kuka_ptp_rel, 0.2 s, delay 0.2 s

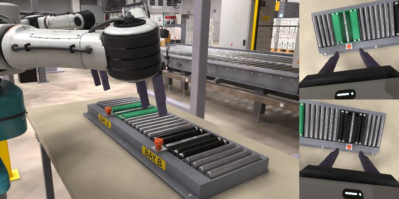R joints 88 64 -76 121 -95 95 -117, 434 -280 179, 21 -2 -98, -12 -99 0, 82. L joints 97 32 -88 107 86 -89 68, 473 97 175, 21 -3 -98, -12 -99 0, 85. Torso joints 381. Base. Camera -41 -864 413, 60 76 -27, 78 -62 0

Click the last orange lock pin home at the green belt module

R: PTP_REL {A1 0.01, A2 0.03, A3 0.01, A4 0.05, A5 0.01, A6 0.00, A7 0.02}
R: GRIP(87.5)
L: PTP_REL {A1 0.01, A2 0.01, A3 0.01, A4 0.05, A5 0.00, A6 -0.01, A7 0.04}
